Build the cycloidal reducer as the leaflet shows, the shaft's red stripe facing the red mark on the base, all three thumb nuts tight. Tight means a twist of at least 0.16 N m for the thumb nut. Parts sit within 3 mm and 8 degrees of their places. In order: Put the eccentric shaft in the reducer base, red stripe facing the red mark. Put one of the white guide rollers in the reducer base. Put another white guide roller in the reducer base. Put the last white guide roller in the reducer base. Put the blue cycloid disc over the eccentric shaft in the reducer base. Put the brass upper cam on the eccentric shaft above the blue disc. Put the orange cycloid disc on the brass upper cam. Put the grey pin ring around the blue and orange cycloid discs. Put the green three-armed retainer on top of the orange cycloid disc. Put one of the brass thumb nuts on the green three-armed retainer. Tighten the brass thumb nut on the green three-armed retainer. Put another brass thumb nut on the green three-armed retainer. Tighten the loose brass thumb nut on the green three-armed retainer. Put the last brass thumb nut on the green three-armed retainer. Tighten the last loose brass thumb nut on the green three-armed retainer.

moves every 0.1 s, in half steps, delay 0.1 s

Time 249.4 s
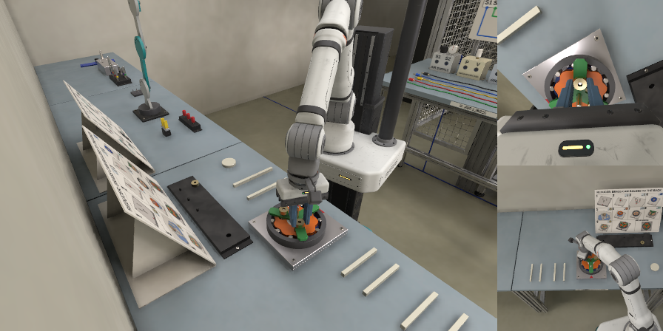C534 R528640386500600500400500506028e558529458

hold
R501500502
hold
hold
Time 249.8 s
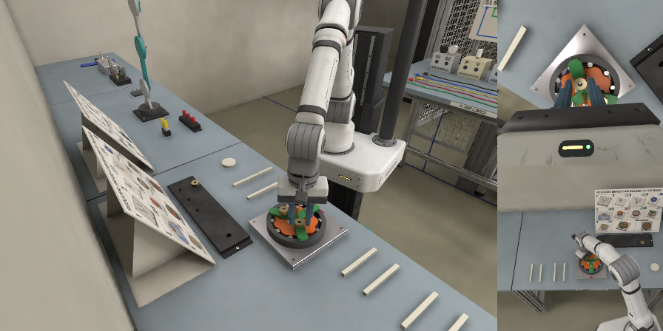C534 R528640387500600500401500511028e558528458

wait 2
R500500500500456500500
R500500500500410500500
R500500500500388500500
R500500500500388500500
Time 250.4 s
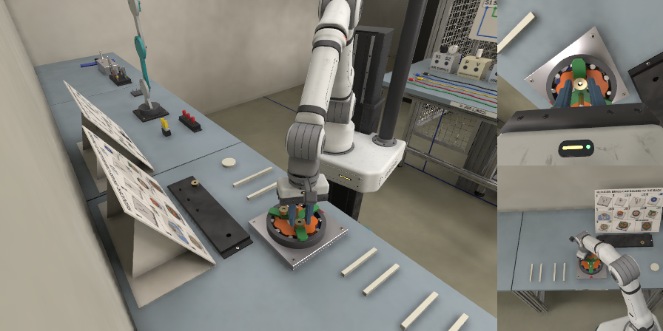C534 R528640387500600500408500461028e558528458

R500498500500388500500
R500498500500386500500
R500500500500386500500
R500500500500386500500
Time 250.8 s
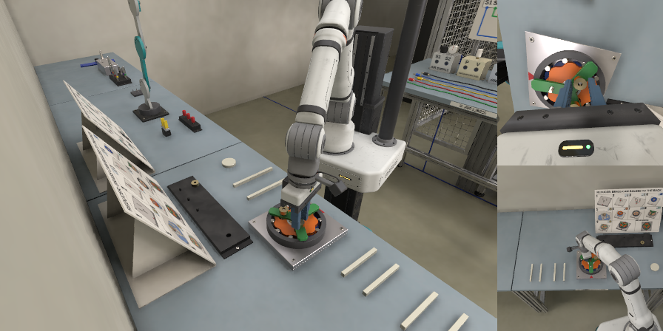C534 R528640387500600500455500410028e558528458

R500500500500388500500
R500498500500388500500
R500500500501386502500
R500500500501386502500
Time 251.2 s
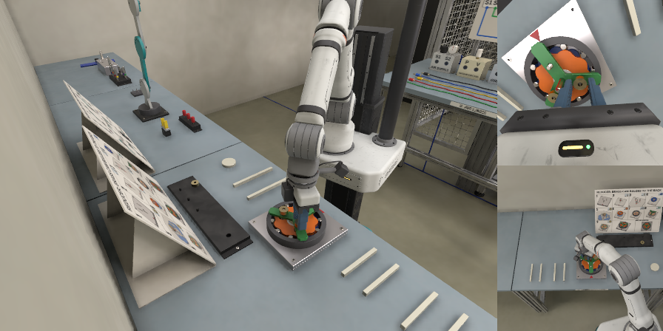C534 R528640386500600500534500406028e558528458

R501500502500388500500
R501498502500388500500
R500498500500386500500
R502500499500386500500
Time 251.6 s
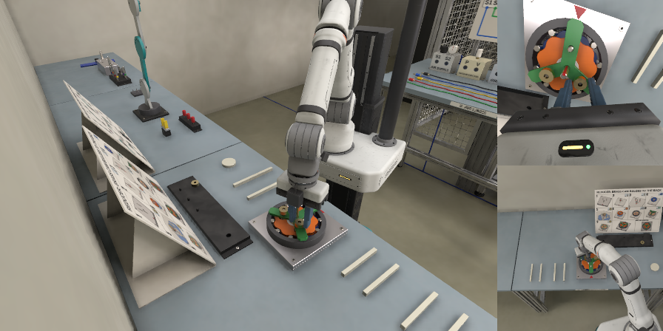C534 R529640387500600500595500469028e558528458

R500500500500388500500
R500500500501388502500
R500500500501386502500
R500500500500386500500
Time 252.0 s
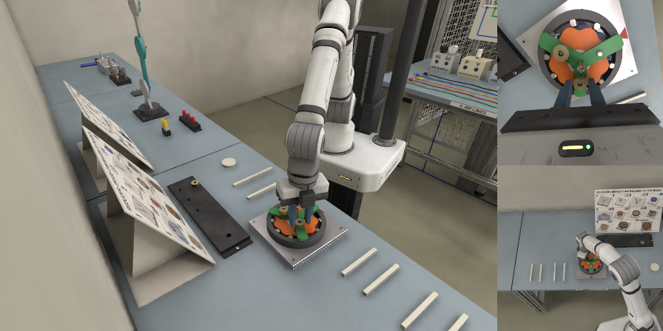C534 R529640386500600500588500548028e558528458

R500500500500386500500
R500498500500388500500
R500498500501388502500
R500500500500388500500
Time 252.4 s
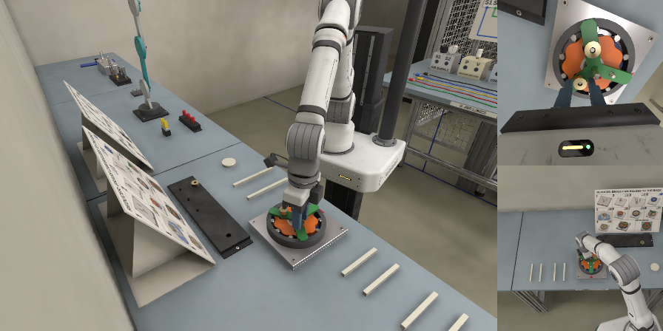C534 R529640386500600500526500596028e558528458

R500500500500386500500
R500500500500386500500
R500498500498386501500
R501500502498394501500
